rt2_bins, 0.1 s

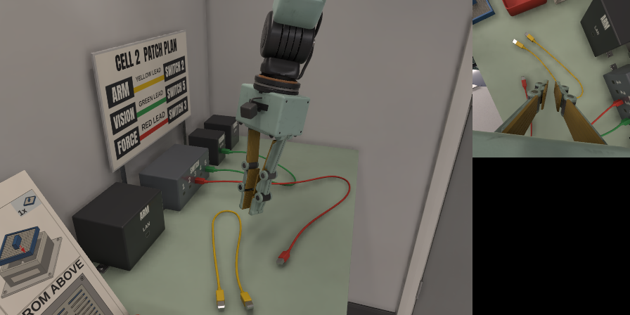R 542 -447 102, 13 18 -98, 85 -53 2, 18. Base. Camera 367 200 525, 28 -86 -43, -95 -31 0

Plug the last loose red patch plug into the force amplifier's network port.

0 119 135 128 129 127 143 228 128 128 128
